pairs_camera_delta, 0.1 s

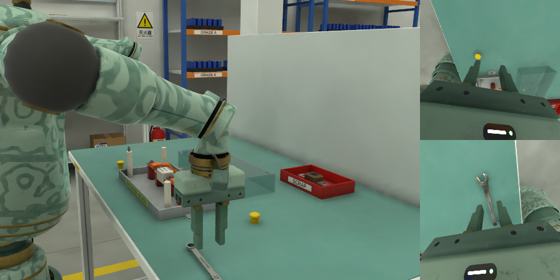R -1 170 701, -1 98 22, -92 8 -39, 30. L -262 -82 1352, 0 97 22, 99 -4 16, 42. Base. Camera 392, 0 -97 -22

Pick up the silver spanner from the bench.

R: position x=+0 y=+19 z=+5 rotation rx=+0.0 ry=+0.1 rz=-0.2 | L: position x=-8 y=-6 z=+15 rotation rx=+0.1 ry=-13.1 rz=-2.4 | base forward=+0 left=+0 turn_left=+0.0
